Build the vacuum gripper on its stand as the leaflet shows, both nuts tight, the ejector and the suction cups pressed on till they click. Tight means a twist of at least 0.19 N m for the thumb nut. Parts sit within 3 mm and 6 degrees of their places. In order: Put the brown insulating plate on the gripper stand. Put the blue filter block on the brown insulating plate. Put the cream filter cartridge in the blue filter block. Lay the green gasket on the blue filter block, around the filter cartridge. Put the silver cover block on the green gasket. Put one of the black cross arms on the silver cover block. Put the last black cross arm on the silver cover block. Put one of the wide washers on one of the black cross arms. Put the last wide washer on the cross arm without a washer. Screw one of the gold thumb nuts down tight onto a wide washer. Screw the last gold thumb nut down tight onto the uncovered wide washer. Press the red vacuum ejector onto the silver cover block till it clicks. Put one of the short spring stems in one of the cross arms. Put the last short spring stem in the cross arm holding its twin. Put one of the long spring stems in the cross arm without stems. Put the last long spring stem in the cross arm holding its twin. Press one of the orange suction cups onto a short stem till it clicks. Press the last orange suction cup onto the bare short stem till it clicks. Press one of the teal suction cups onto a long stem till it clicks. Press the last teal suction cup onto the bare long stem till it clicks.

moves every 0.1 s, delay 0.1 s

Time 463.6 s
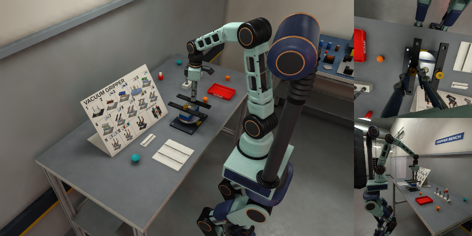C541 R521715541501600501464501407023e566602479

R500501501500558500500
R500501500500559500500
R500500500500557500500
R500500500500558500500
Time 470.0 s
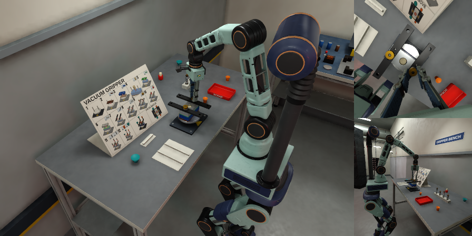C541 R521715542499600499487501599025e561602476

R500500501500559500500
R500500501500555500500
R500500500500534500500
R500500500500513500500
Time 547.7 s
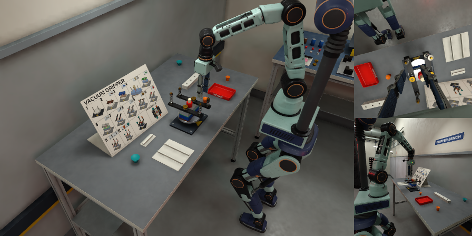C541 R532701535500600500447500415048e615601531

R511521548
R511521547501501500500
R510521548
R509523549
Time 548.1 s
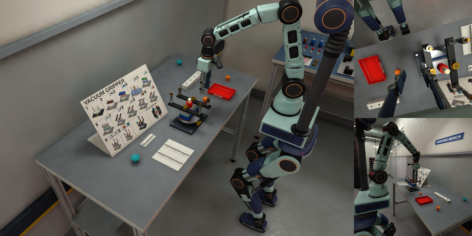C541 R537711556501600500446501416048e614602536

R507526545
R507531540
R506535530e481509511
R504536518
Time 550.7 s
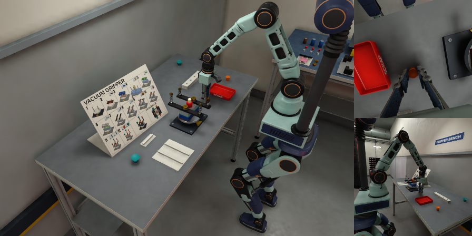C541 R541744575501600501446501416027e597611547

hold
R499486499
R496471498
R490460494
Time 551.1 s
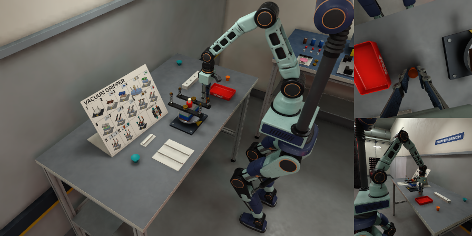C541 R541739575500600501446501416027e600609545

R484457490
R476457486
R469460482
R466463479
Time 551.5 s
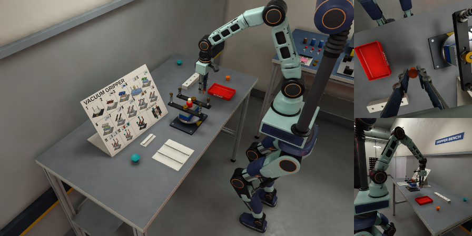C541 R533721570500600501446501416027e603607541

R465465478
R465464478
R466465479
R467466479
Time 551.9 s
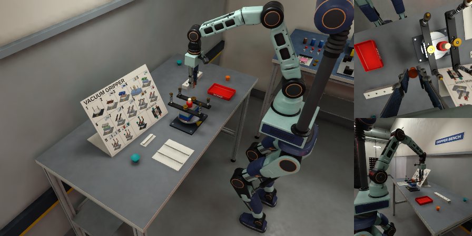C541 R517704561501600501446501416027e598609538

R469471481
R475484485
R481498488
R488510494
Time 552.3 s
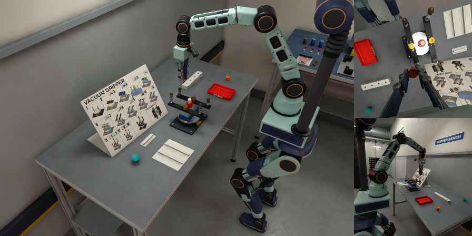C541 R505694553501600501446501416027e590613537

R495516498
R499512500
hold
hold
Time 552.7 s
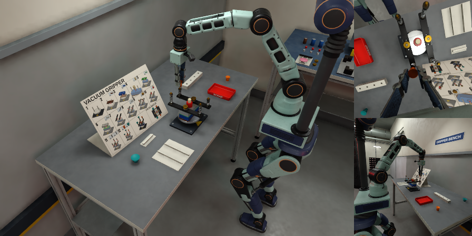C541 R503699552501600501446501416027e589614537

R500502500
R500504500
R500505500
R501505500
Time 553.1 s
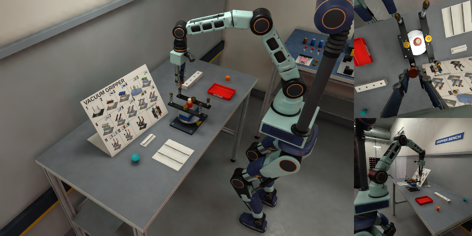C541 R503700552501600501446501416027e589614537

R501505500
R500504500
R500503500
hold
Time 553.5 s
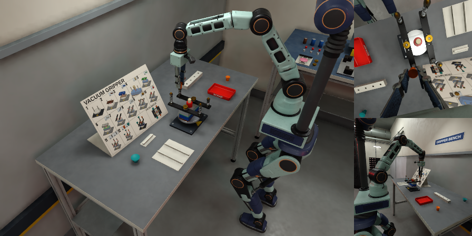C541 R503702552501600501446501416027e588614537

hold
hold
R500502500
R500504500
R500505500
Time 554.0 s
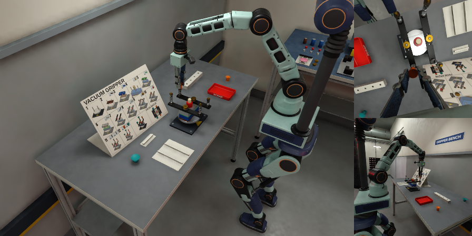C541 R503703552500600501446501416027e588615537

R501505500
hold
hold
R500501500
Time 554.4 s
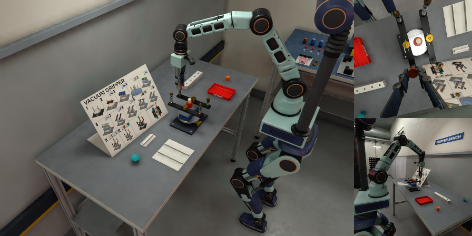C541 R503703552500600501446500416027e589614537

R500497500
R500495500
R500493500
hold
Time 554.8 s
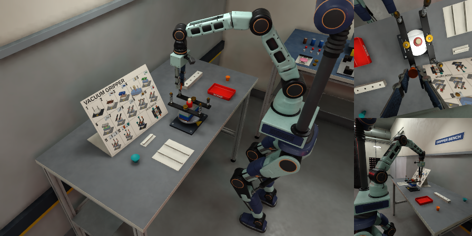C541 R503702552501600501446501416027e589614537

hold
hold
R501504500
R501507500
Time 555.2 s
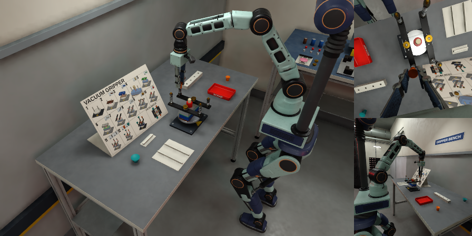C541 R503702552500600501446501416027e589614537

R500506500
R500502500500500499516
hold
R500500500500500500500
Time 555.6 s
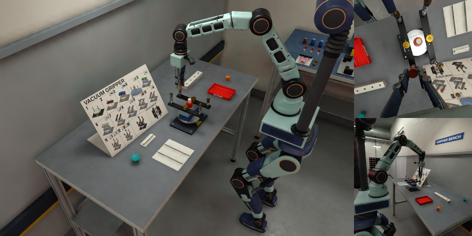C541 R503704552501600501446501416032e588615537

R500500500
hold
hold
R500487500
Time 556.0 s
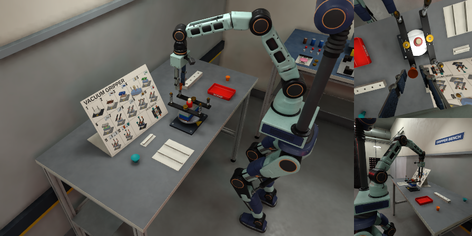C541 R503704552501600501446501416043e588615537

R501475501500500500505
R506473507
R513480514
R522493524
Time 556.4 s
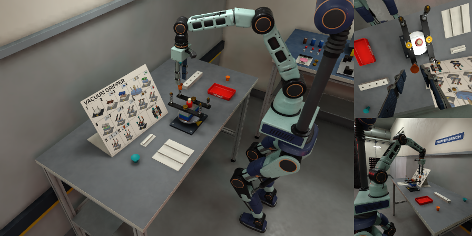C541 R506694555501600501446501416048e592612538

R531507532
R536514538
R537514538
R535513537
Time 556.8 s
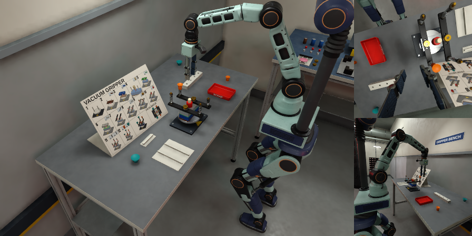C541 R521698571500600500446501416048e602607541

R534514537
R535516538
R536517539
R536516538
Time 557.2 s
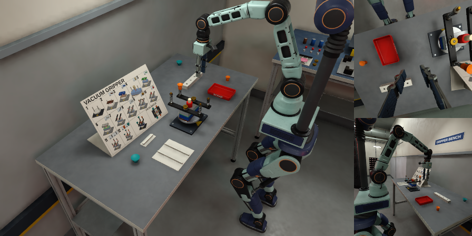C541 R537705587501600500446501416048e608605545

R536515538
R536515538
R536515537
R537516538
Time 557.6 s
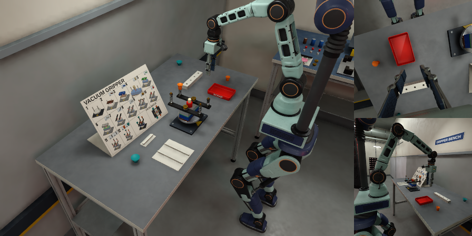C541 R553712603501600500446500416048e612605549

R536515539
R535515537
R535516536
R536516538
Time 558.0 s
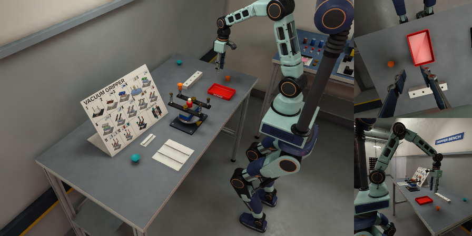C541 R569718619501600500446500416048e613607556

R535516539
R528521531
R522527522
R512526512
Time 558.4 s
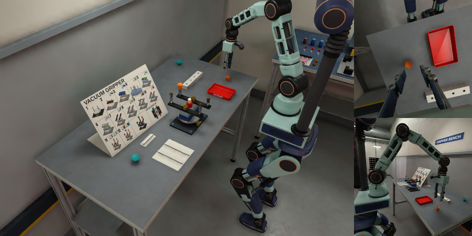C541 R582728633501600500446500416048e613611566

R504519504
R500510500
R499504500
hold
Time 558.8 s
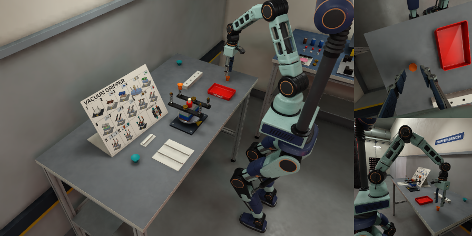C541 R583733634501600500446501416048e612613569

R500500500
R501502499
R501511499
R502521499
